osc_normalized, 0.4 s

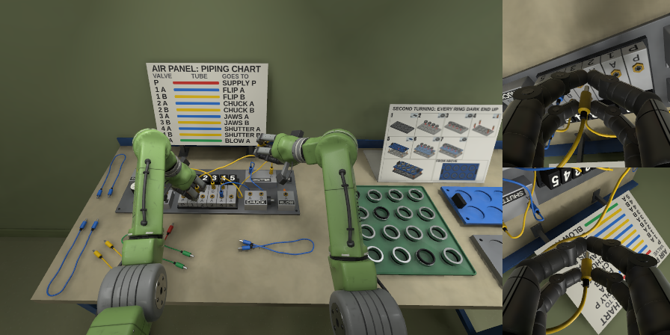R 646 -33 272, 62 57 -54, -11 75 66, 0, tips 18 -5 147, 18 6 148, -18 12 147, -18 -13 147. L 604 184 128, 21 -20 -96, 45 89 -9, 0, tips 18 7 146, 18 -6 146, -18 -13 147, -18 10 147. Base. Head 0 46. Camera 115 0 746, 70 0 -72, 0 -100 0

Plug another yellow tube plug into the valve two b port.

[0.077, -0.059, -0.127, -0.375, -0.001, 0.050, 1.00, 0.000, 0.000, 0.000, 0.000, 0.000, 0.000, 0.000, 0.000, 0.000, 0.000, 0.000, 0.000, 0.126, 0.020, -0.005, 0.000, 0.000, 0.000, 1.00, 0.000, 0.000, 0.000, 0.000, 0.000, 0.000, 0.000, 0.000, 0.000, 0.000, 0.000, 0.000, 0.000, 0.000, 0.000, 0.000, 0.000]
